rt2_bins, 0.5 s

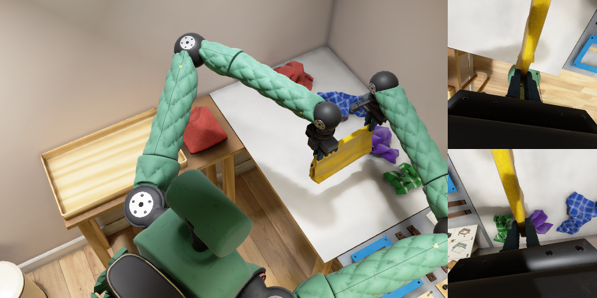R 826 -74 289, 0 -1 -100, 30 95 -1, 13. L 609 -10 287, 0 -1 -100, -30 -95 1, 9. Base. Camera -242 -414 1620, 41 41 -82, 67 -74 -4

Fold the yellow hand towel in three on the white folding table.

0 139 161 96 128 128 128 240 139 162 97 128 128 128 242 128 128 128
